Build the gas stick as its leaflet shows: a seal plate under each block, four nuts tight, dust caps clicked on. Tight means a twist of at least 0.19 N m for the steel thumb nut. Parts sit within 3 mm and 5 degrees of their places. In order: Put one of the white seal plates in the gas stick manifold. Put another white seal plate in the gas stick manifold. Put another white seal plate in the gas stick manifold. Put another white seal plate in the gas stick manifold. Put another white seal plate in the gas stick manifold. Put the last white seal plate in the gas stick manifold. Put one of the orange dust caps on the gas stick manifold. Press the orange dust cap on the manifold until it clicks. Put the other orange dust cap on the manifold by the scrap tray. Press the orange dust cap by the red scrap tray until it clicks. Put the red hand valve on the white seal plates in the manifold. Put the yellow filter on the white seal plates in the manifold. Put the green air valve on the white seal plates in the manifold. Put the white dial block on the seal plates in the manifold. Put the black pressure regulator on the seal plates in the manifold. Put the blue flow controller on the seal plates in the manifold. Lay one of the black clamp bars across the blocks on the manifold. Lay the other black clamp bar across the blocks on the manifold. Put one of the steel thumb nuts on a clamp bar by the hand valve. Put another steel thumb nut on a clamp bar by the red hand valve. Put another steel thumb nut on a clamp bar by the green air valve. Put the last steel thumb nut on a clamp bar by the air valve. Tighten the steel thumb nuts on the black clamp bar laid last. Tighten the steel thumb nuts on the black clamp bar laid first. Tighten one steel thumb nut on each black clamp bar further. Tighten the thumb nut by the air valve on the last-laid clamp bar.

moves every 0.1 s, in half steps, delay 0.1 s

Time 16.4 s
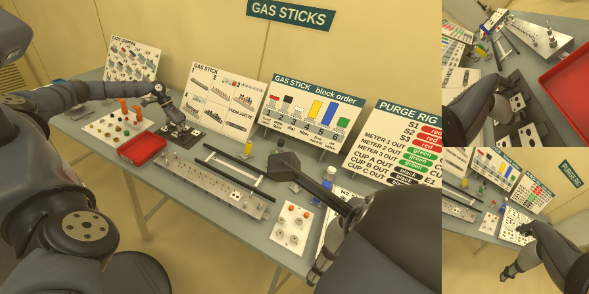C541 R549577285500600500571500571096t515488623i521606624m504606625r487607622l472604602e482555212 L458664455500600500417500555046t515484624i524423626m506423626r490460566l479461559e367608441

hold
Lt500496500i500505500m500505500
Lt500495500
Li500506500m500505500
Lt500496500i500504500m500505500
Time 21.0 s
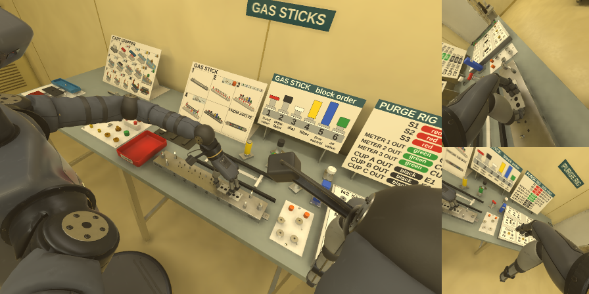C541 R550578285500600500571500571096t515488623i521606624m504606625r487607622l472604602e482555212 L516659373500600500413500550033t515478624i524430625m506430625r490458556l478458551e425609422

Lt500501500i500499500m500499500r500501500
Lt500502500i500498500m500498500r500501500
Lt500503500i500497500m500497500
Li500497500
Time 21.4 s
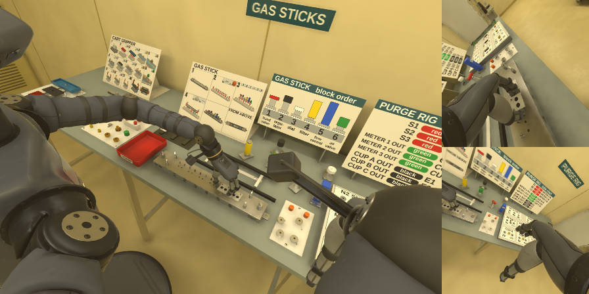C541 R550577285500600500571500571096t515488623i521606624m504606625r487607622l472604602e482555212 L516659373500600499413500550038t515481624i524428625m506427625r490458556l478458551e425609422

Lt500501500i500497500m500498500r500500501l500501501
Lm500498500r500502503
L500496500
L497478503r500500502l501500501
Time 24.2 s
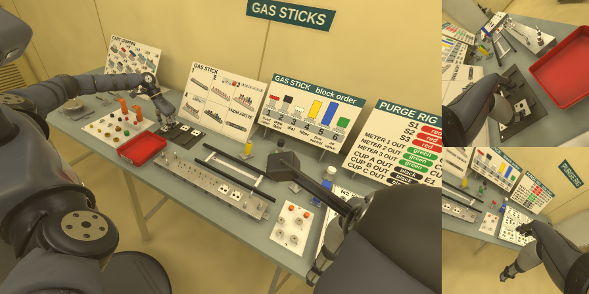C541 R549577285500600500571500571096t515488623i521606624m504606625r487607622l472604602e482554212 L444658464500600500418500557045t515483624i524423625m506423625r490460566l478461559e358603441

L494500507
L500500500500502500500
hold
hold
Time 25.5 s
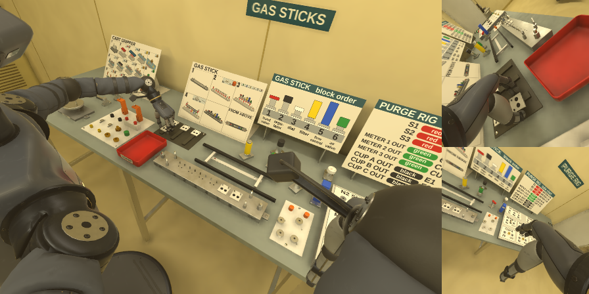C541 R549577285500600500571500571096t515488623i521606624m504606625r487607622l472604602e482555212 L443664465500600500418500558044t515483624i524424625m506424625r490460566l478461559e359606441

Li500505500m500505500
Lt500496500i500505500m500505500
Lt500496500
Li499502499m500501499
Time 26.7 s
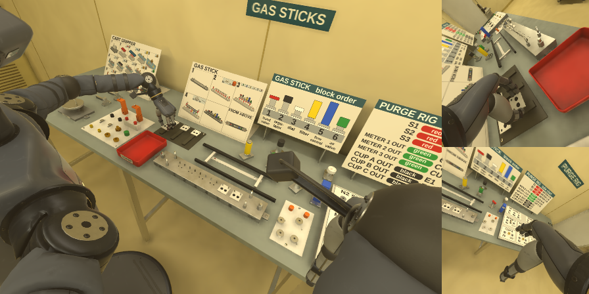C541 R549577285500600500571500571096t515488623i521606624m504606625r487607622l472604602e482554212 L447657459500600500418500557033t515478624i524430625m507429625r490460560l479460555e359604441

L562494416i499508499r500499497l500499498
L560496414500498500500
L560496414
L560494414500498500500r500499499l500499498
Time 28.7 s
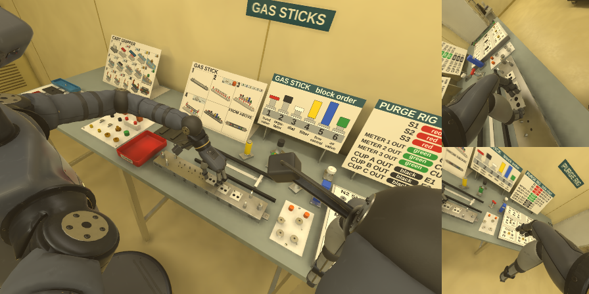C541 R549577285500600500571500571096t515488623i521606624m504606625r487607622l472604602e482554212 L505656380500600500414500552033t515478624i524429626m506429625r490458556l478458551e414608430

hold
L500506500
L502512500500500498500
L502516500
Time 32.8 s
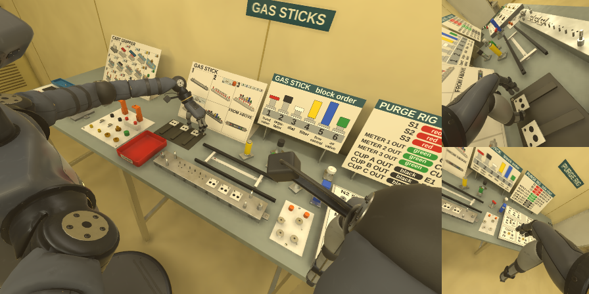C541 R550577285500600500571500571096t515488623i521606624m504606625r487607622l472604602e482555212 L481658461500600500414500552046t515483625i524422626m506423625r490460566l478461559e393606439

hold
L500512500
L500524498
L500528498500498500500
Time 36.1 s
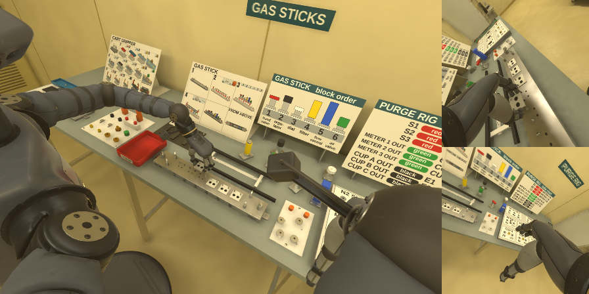C541 R550578285500600500571500571096t515488623i521606624m504606625r487607622l472604602e482555212 L493653389500600500414500551033t515477624i524429626m506429625r490458556l478458551e402607436

L499514485
L499506498
hold
hold
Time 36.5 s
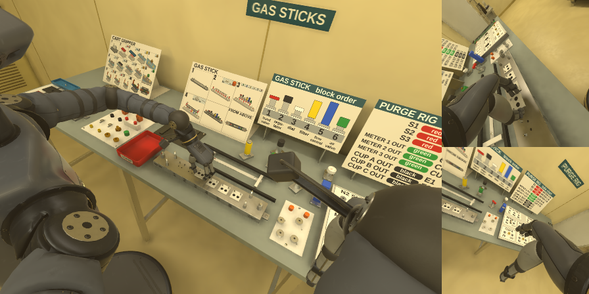C541 R549577285500600500571500571096t515488623i521606624m504606625r487607622l472604602e482555212 L493656386500600500414500551033t515477624i524429626m506429625r490458556l478458551e402608436

L500506500
L500514502
L500516502
L500514502
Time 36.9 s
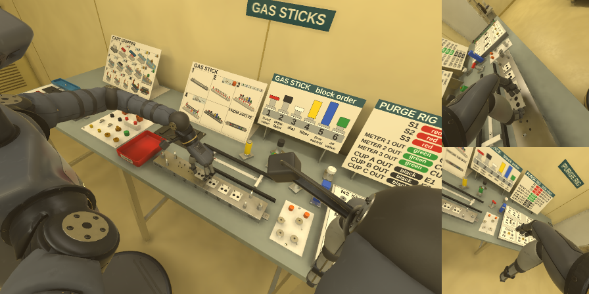C541 R550578285500600500571500571096t515488623i521606624m504606625r487607622l472604602e482555212 L493658386500600500414500551033t515477624i524429626m506429625r490458556l478458551e402609435

L500508500
hold
hold
Lt501490498i500506499m500505499r499499500
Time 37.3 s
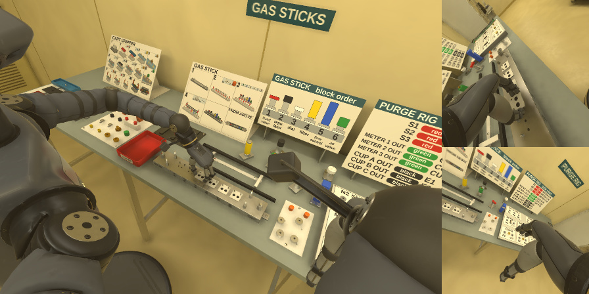C541 R550577285500600500571500571096t515488623i521606624m504606625r487607622l472604602e482555212 L493659386500600500414500551033t514477624i524429626m506429625r490458556l478458551e402610435

L500500500t500497500i500502500m500502500r500499500
Lt500501500i500499500m500499500r500501500
Lt500502500i500498500m500498500r500501500
Lt500503500i500496500m500496500
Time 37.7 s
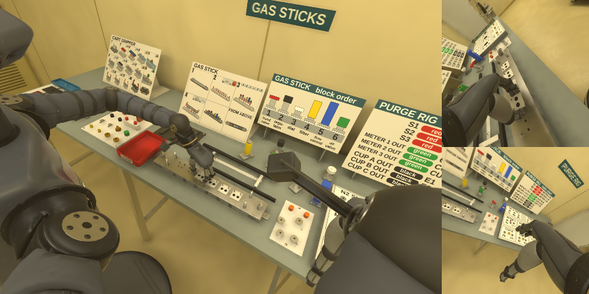C541 R549577285500600500571500571096t515488623i521606624m504606625r487607622l472604602e482555212 L493659386500600500414500551036t514479624i524428626m507428625r490458556l478458551e402610435

hold
hold
Li499498500
L500496500
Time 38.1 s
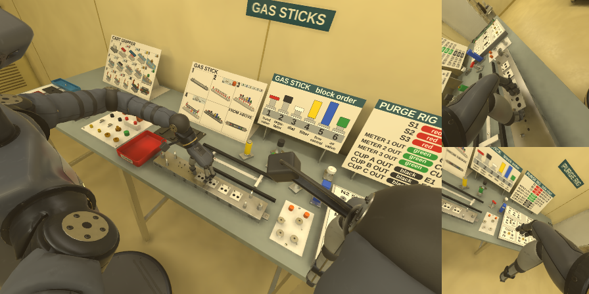C541 R549577285500600500571500571096t515488623i521606624m504606625r487607622l472604602e482555212 L493659386500600500414500551041t514481624i524426626m507425625r490458556l478458551e402610435

L499478504
L497462514t500502500i500497500m500498500r500500501l500501501
L485468544500498500500t501502500r500502503
L475486576500496500500i501499500r500501506l501502505
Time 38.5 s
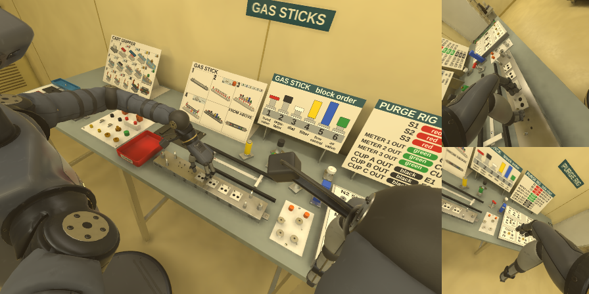C541 R550578285500600500571500571096t515488623i521606624m504606625r487607622l472604602e482555212 L493655388500600500414500551043t514482624i523424626m507424625r490458556l478458551e402608436

L470498596l501501504
L467506601500498500500r500500503e444490517
L467508601500498500500r500500502l501501503
L469508602500498500500r500500502
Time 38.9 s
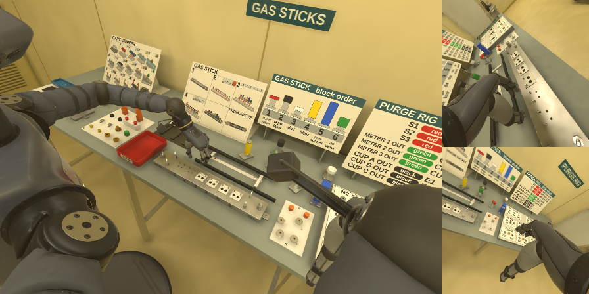C541 R549577285500600500571500571096t515488623i521606624m504606625r487607622l472604602e482555212 L487654407500600500413500549046t515483624i524423626m507423626r490459562l479460555e390606440

L467508601500496502500r500500502l500501503
L467506603r500500502
L467508603502498500500r500500502
L469508603502498500500l500499501
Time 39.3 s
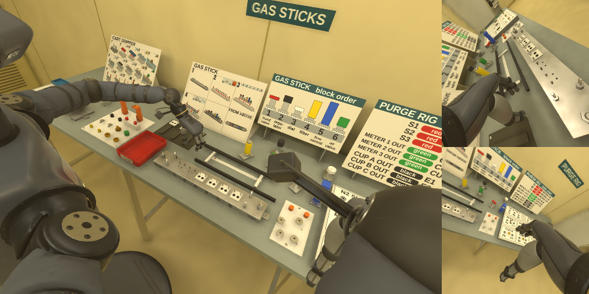C541 R549577285500600500571500571096t515488623i521606624m504606625r487607622l472604602e482555212 L479655432500600500412500547046t515483624i524423626m507423626r490460565l479462559e379606442

L469508602500496500500e487494503
L469506602e493492502
L467506601
L469508595500498502500
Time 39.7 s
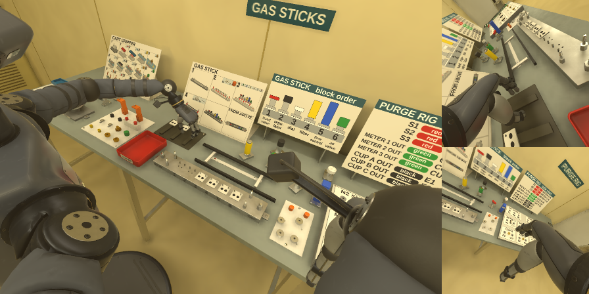C541 R549577285500600500571500571096t515488623i521606624m504606625r487607622l472604602e482555212 L472657454500600500411500545046t515483624i524423626m507423626r490460566l478461559e377605442

L478506575
L485502552502498500500
L491500527
hold
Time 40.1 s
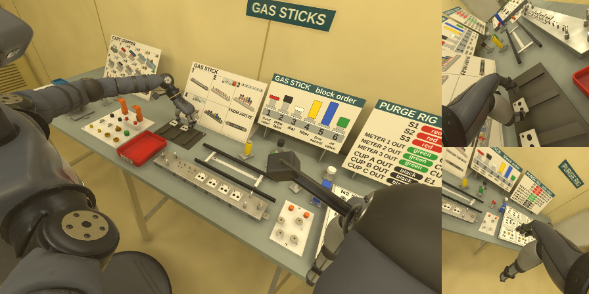C541 R550578285500600500571500571096t515488623i521606624m504606625r487607622l472604602e482555212 L467658469500600500410500544046t515483624i524423626m507423626r490460566l478461559e380605442

L500500500
hold
L500502500
L500512498
L500524498
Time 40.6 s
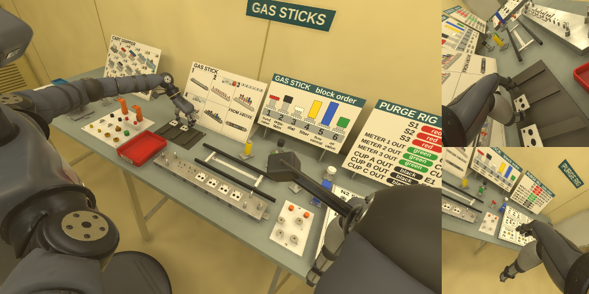C541 R550577285500600500571500571096t515488623i521606624m504606625r487607622l472604602e482555212 L467658469500600500410500544046t515483624i524423626m507423625r490460566l478461559e380606442

L500526498
L500522500500498500500
L498512500
hold
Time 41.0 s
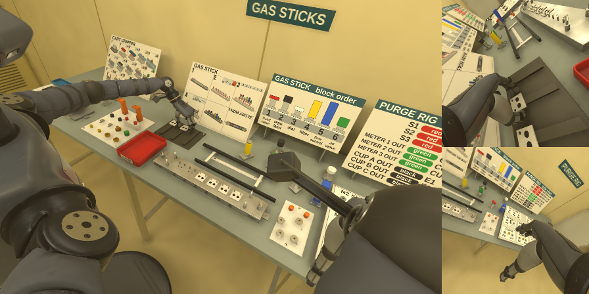C541 R550577285500600500571500571096t515488623i521606624m504606625r487607622l472604602e482555212 L467664469500600500410500543046t515483624i524423626m507423625r490460566l478461559e380608441

hold
L500500500t500496500i500506500m500505500
Lt500495500
Li500506500m500505500
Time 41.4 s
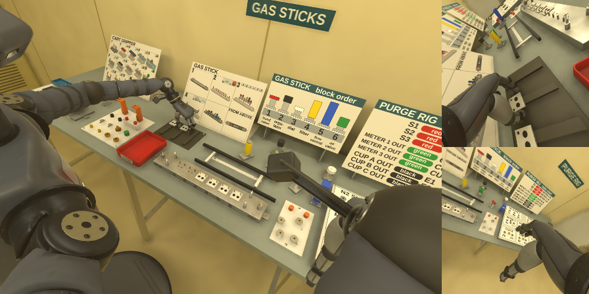C541 R549577285500600500571500571096t515488623i521606624m504606625r487607622l472604602e482555212 L467664469500600500410500543039t515481624i524427626m507426626r490460566l478461559e380608441

Lt500496500i500504500m500504500
Lt500501500m500501500
Lt500495499i499504499m500503499r500500499l500500499
Lt501489498i499506498m499505498r500500497l500500497
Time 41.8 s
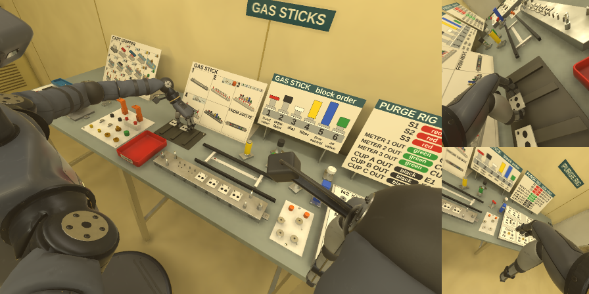C541 R549577285500600500571500571096t515488623i521606624m504606625r487607622l472604602e482555212 L467664469500600500410500543036t515480624i524430626m507429625r490460566l478461559e380608441

Lt501484497i499507498m499506498l501500497
L500496500r500500497
L501480496i499508498m500506498r500500497l501499498
L503464488l501499498
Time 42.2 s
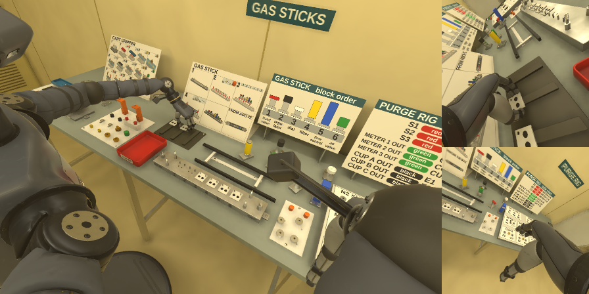C541 R550577285500600500571500571096t515488623i521606624m504606625r487607622l472604602e482555212 L467662469500600500410500543033t515478624i524430625m506430625r490460562l479460556e380607441

L508464461500502500500r500500497l500500498e482482506
L513476429500504500500r500500497l500500498e476488504
L516486411e479496503
L517494403500502500500r500499497l500499498e485502501
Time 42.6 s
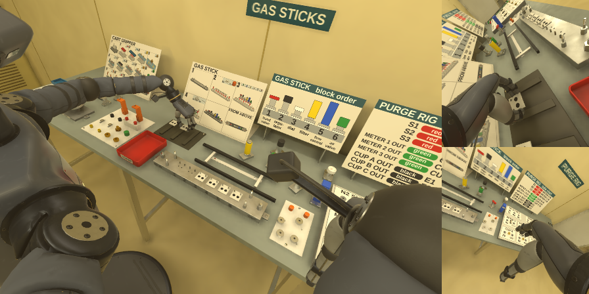C541 R549577285500600500571500571096t515488623i521606624m504606625r487607622l472604602e482555212 L470656455500600501411500545033t515479624i524431625m506430625r490460559l479460553e376605442

L520496402500504500500e494500501
L520494402498504500500e502498500
L520494402498504500500t502485497r499499499l500499499
L520494400
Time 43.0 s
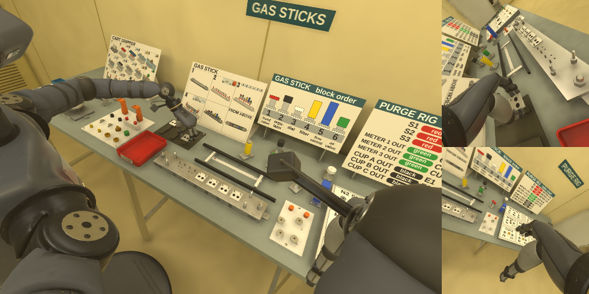C541 R550577285500600500571500571096t515488623i521606624m504606625r487607622l472604602e482554212 L474655434500600501412500547033t515478624i524431625m506430625r490459557l478459552e375605442

L518494399500504500500
L520494402500504500500r500498499
L520494402498504500500
L517494403498504500500e538496497
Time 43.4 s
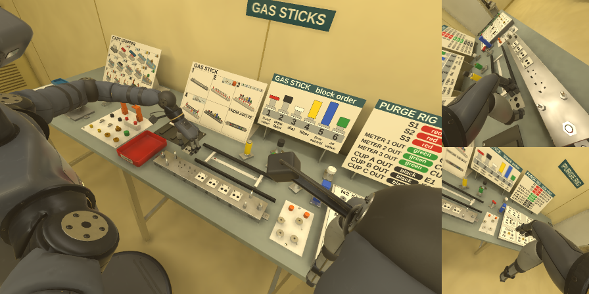C541 R549577285500600500571500571096t515488623i521606624m504606625r487607622l472604602e482555212 L478654415500600501413499549033t515478624i524431625m506430625r490457556l478458551e379605442

L517494405e543498494
L517496412500502500500e543504492
L511508439
L505518470500502500500
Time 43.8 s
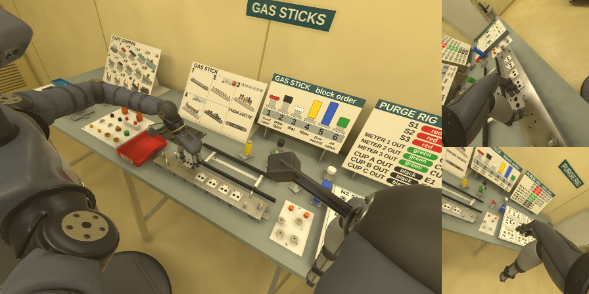C541 R549578285500600500571500571096t515488623i521606624m504606625r487607622l472604602e482555212 L482653395500600500414500551033t515478624i524431625m506430625r490457556l478458551e388606441

L502516492
L500506500
hold
hold
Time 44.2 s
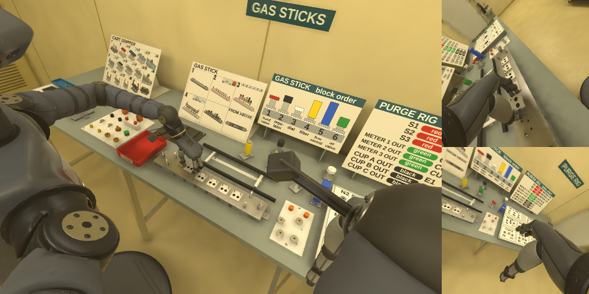C541 R549577285500600500571500571096t515488623i521606624m504606625r487607622l472604602e482555212 L482656393500600500414500551033t515478624i524431625m506430625r490457556l478458551e390607440

L500506498500498500500
L503512497
L500516498500498500500
L500514500
L500508500
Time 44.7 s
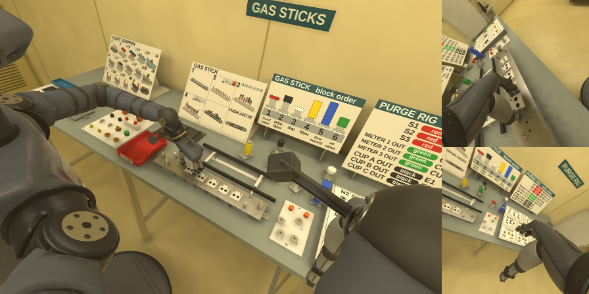C541 R550577285500600500571500571096t515488623i521606624m504606625r487607622l472604602e482555212 L482659393500600500413500550033t515478624i523431625m506430625r490457556l478458551e390609439

L500502500
hold
hold
Lt500492499i500504500m500503500
Lt499500500i500501500m500501500
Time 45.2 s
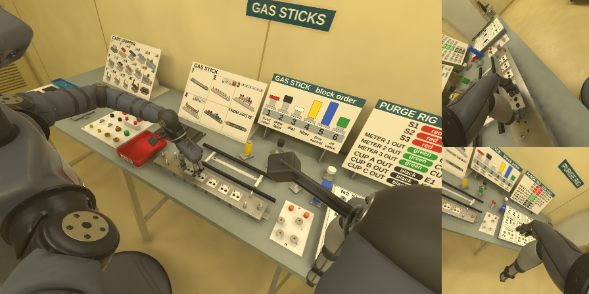C541 R550577285500600500571500571096t515488623i521606624m504606625r487607622l472604602e482555212 L482659393500600500413500550033t515479624i524431625m506430625r490457556l478458551e390609439

Lt500502500i500499500m500499500
Lt500503500i500497500m500497500
Lt501503500i500496500m500496500
hold
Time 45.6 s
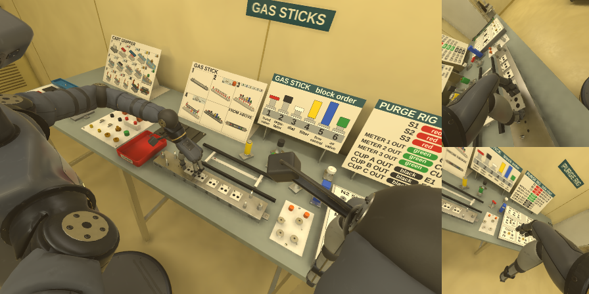C541 R550577285500600500571500571096t515488623i521606624m504606625r487607622l472604602e482555212 L482659393500600500413500550039t514481624i524428626m506428625r490457556l478458551e390609439

Lt500501500i500497500r500501502l500501501
Lm500498500
L500486500l500501501
L500464502r500500502l500500502
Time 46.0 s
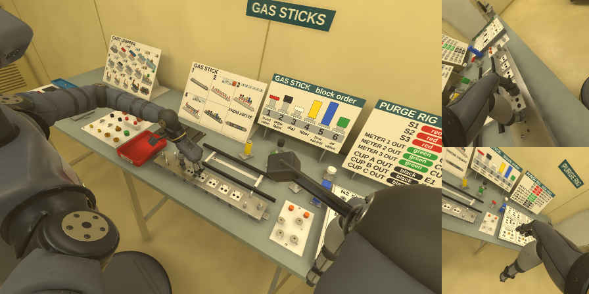C541 R549577285500600500571500571096t515488623i521606624m504606625r487607622l472604602e482555212 L482659393500600500413500550043t515483624i524425626m506425625r490458558l478459552e390609439

L495448511t500501500i500498500m500498500r500502503l501501504
L489446528r500502504
L481458551r500501503l500500503
L473484576r500500502l500500502
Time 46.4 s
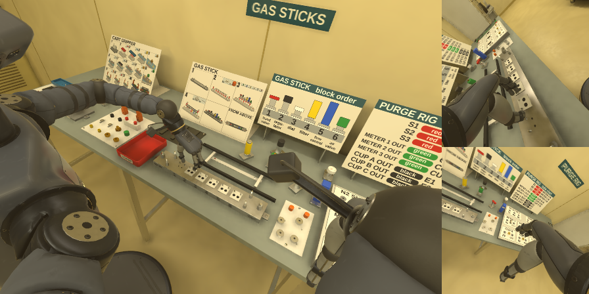C541 R550578285500600500571500571096t515488623i521606624m504606625r487607622l472604602e482555212 L481648397500600500413500550045t515484624i524423626m506423625r490460561l478460556e387604441

L467502593r500500502
L464512598500502500500r500500502l500500502
L463514600r500500502e450494504
L465516601r500500502
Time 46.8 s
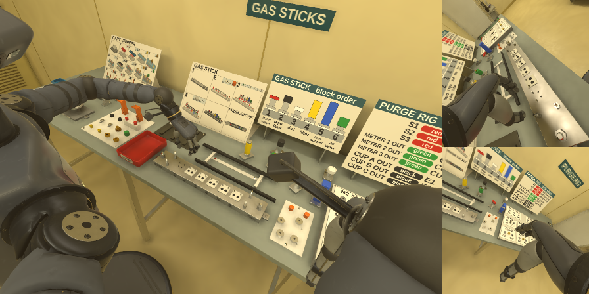C541 R549577285500600500571500571096t515488623i521606624m504606625r487607622l472604602e482555212 L474649417500600500414500551046t515484624i524423626m506423625r490459564l478460558e375603443

L465516601r500500502l501501501
L463516600
L463516600
L465516601
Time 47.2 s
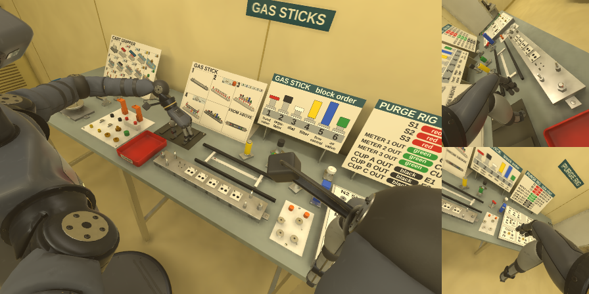C541 R550578285500600500571500571096t515488623i521606624m504606625r487607622l472604602e482555212 L467652436500600500414500551046t515484624i524423626m506423625r490459566l479461559e369603443

L465514601e498496501
L465514601500502500500
L464514598
L464516596
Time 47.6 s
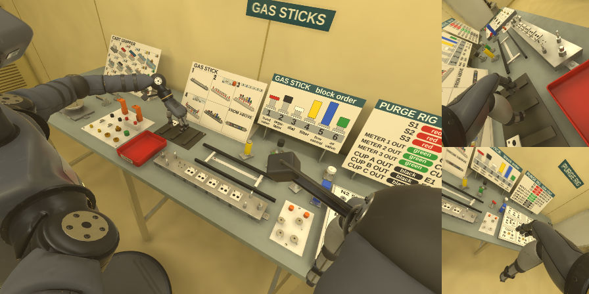C541 R549577285500600500571500571096t515488623i521606624m504606625r487607622l472604602e482555212 L458655461500600500414501551046t515484624i524423626m506423625r490459566l479461559e368604442

L469514585
L479510563
L487504538
L494500515
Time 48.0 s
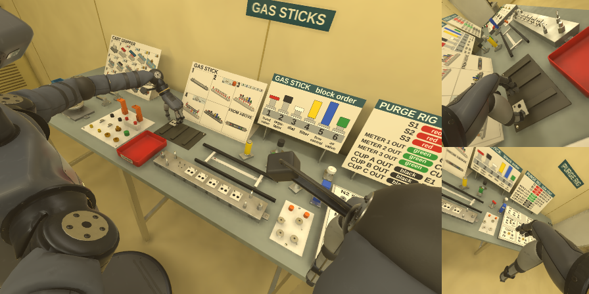C541 R549577285500600500571500571096t515488623i521606624m504606625r487607622l472604602e482555212 L452658476500600499414501552046t515484624i524423626m506423625r490459566l479461559e373604442

hold
L500500500
hold
L500506500
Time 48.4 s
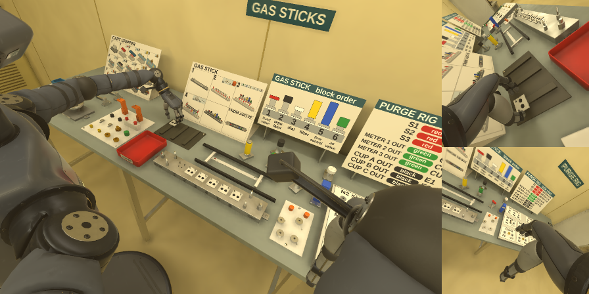C541 R549577285500600500571500571096t515488623i521606624m504606625r487607622l472604602e482555212 L451658478500600500414500552046t515484624i524423626m506423625r490459566l479461559e374604442

L500518500
L500526500
L500524500500498500500
L500518498
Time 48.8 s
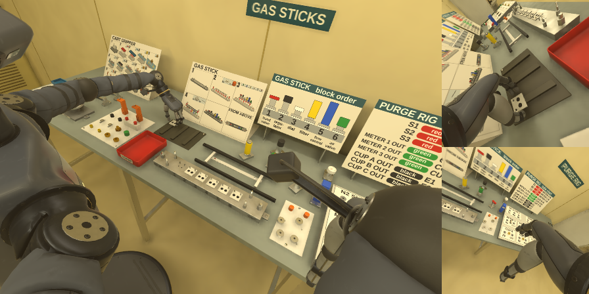C541 R549577285500600500571500571096t515488623i521606624m504606625r487607622l472604602e482555212 L451662479500600500414500551046t515484624i524423626m506423625r490459566l479461559e374606442

hold
hold
Lt500495500i500505500m500504500
Lm500505500
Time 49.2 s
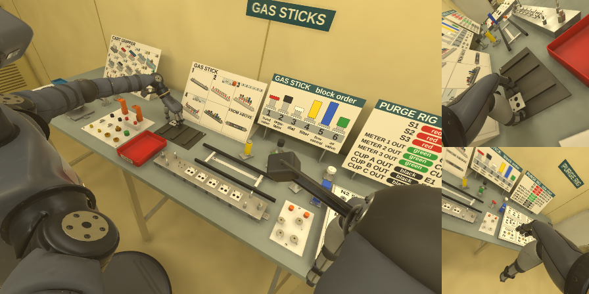C541 R549577285500600500571500571096t515488623i521606624m504606625r487607622l472604602e482555212 L451664478500600500414500551044t515483624i524424626m506424625r490459566l479461559e374607442

Lt500495500i500505500
Lt500495500i500504500m500505500
Li500502500m500501500
Lt501491498i499504499m500503499r500500498l500500498
Lt501486497i499507498m500505498r500500497
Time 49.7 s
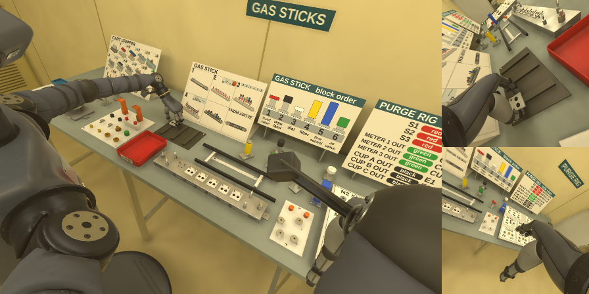C541 R549577285500600500571500571096t515488623i521606624m504606625r487607622l472604602e482555212 L451664478500600500414500551036t515479625i524429626m506428625r490459566l479461559e374607442

Lm500506498l501500497
L500496500t501486497i499509498m500508498r500500497
L500478498r500500497l501499498e495484505
L502458492l501500498
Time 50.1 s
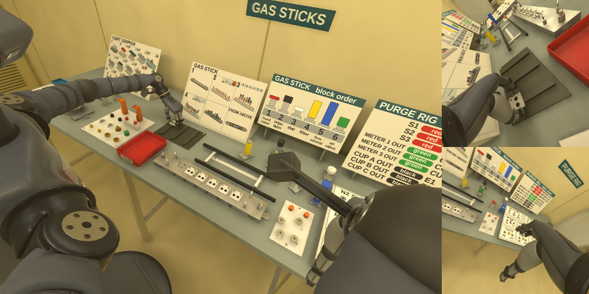C541 R549577285500600500571500571096t515488623i521606624m504606625r487607622l472604602e482555212 L451663478500600500414500551033t515477624i524429625m507429625r490460562l479461556e374605442

L507452471m499506498r500500497l500500498
L513456446
L519470422r500499497l500500498
L523482407
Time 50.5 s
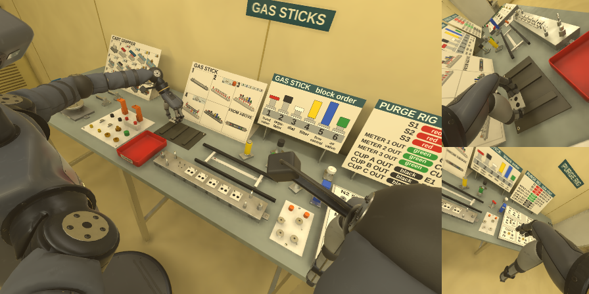C541 R549577285500600500571500571096t515488623i521606624m504606625r487607622l472604602e482555212 L454653470500600500414500551033t515478624i523429625m506429625r490460559l479461554e368602443

L524490401
L524490401r499499498l500499499e485492501
L524490401
L524490401
